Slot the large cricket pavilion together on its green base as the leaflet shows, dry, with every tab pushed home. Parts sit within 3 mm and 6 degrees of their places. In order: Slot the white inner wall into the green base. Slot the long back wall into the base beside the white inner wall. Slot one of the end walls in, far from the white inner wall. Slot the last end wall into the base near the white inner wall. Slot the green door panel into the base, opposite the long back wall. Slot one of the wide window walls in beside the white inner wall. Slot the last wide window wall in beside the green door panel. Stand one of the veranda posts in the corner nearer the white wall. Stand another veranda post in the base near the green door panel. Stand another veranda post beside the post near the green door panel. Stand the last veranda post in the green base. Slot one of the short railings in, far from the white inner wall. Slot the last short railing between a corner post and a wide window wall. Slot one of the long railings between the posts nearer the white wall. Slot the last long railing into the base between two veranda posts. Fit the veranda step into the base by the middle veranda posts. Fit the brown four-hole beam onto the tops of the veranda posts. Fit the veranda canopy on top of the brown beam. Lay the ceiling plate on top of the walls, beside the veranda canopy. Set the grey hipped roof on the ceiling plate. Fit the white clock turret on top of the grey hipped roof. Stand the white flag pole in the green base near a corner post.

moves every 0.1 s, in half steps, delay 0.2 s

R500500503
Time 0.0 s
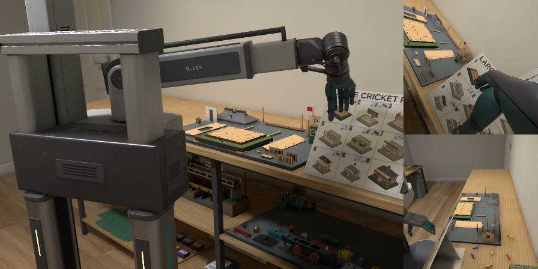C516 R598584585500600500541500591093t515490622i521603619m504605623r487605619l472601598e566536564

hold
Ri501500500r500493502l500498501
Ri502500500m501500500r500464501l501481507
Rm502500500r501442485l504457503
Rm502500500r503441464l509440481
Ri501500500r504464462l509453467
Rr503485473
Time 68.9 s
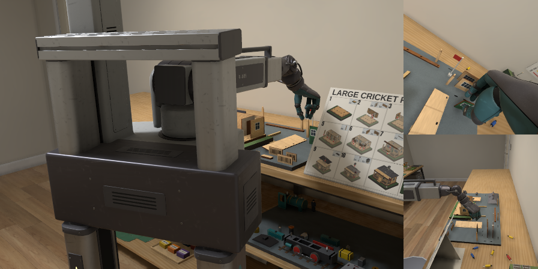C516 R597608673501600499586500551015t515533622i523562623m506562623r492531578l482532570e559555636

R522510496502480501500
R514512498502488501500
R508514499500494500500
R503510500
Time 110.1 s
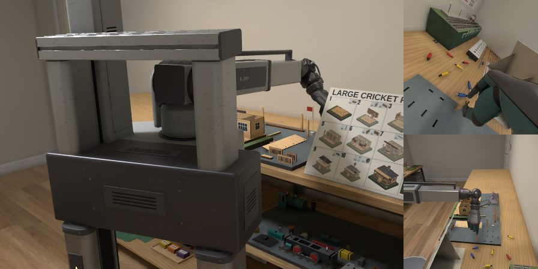C516 R617615660501600500569499427004t515531622i515564623m506536587r492531578l482532570e579562658

R500516500t500501500i500499500m500501500
Rt500504498i501496499m500499498r500500498l501500499
R502502501t499500500i500501500m500499500r501500500l501500501
Rt500501500i500499500l501500501
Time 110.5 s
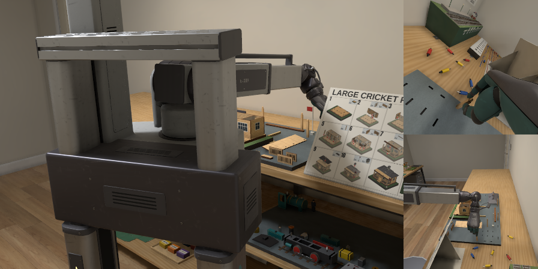C516 R616620659500600499569499427001t516534622i516562622m506537587r491531578l481532570e580566657

Rt500504499i500495499m500499498r500499498l501500499
Rt500501501i499504501m500500501r499500500l500500501
Rt500501501i500503500
Rt500501500i501496499m500501501l500501501
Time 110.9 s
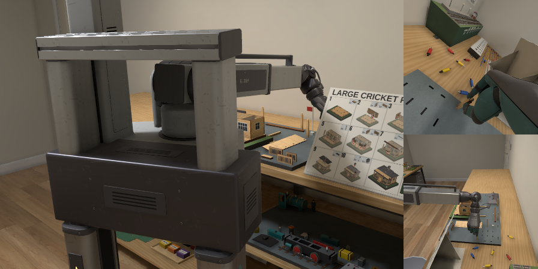C516 R617620659500600499569499427000t515536621i516559622m506536586r492531578l482532570e580567657

Rt501506498i502489498m500499497r500499497l501500498
Rt500501500i499507501m500501500r500500499l501500500
Rt500502499i499508501m500500501
Rt500506498i499502500m500500499r500500498l501500499
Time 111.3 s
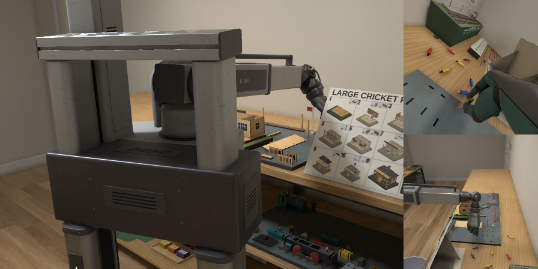C516 R617620659500600499569499427000t515538621i517558621m506536586r491531578l482532570e580567657

Rt501511496i502488497m500498496r500499496l502499496
Rt501510497
Rt500512497i501491498m500498496r500499496l502500496
Rm500498496r500499496l501499496
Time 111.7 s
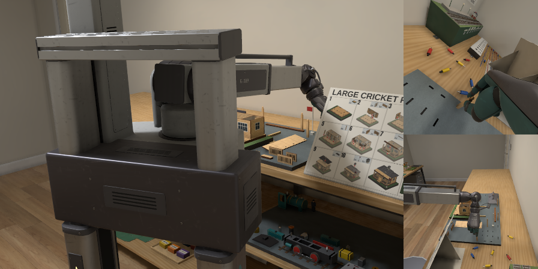C516 R617620659500600499569499427000t516541620i516561622m506536585r491531576l482531568e580567657

Rt501512496m500498496r500499496l501499496
Rm501498496r500499496l501499496
Rm501498496r500499496
Rm501499496r500499496l501500498
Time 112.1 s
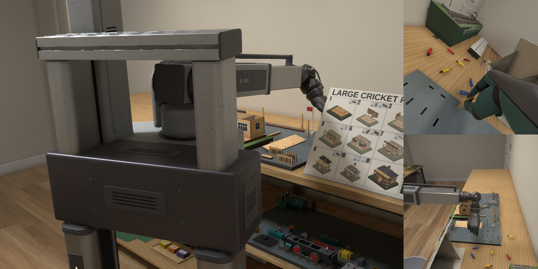C516 R617620659500600499569499427000t516542621i516561622m506535583r491529572l483530562e580566657

Rr500499496
Rm500499496r500500496l500501499
Rt500510496m500499496r500500496l500501499
R500496500t500508497i501493499m500499496
R500488500t500507497m500499496r500500497l500501500
R502478501i501494499m500499496
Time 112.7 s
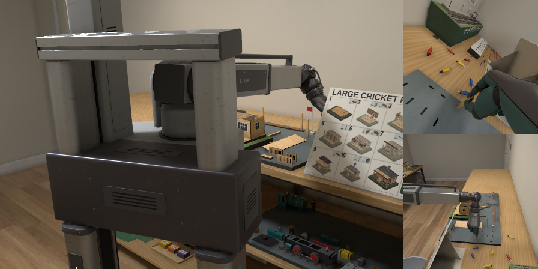C516 R616620659500600499569499427000t516543621i516561622m506535580r492528566l483530557e580566657

R502470501t500506498m500499496r500501498
R500462500i501495499m500499496l501500501
R500460500l501500502
R502470501m500499498
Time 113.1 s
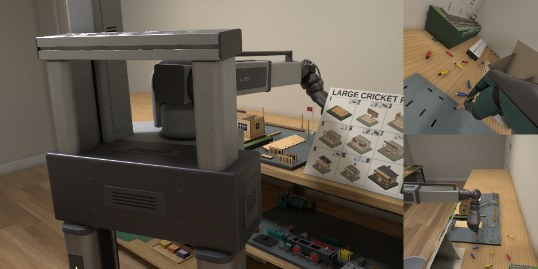C516 R616614659500600499569499427000t516542621i516561622m506534575r492529565l483531557e580563657

R502480501i500496499l501500502
Rr499500500
Rl501500502
Rm500499500
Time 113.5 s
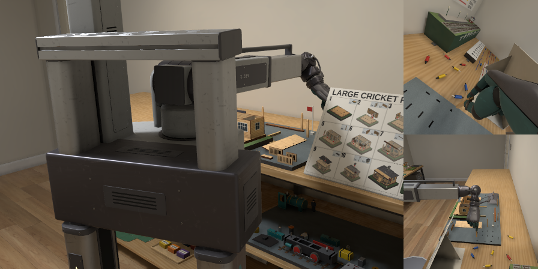C516 R616608659500600499569499427000t516542621i516561622m506533573r492529565l483531557e580557657

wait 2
B502506500
B504516500
B507527500
R495498504 B511537500
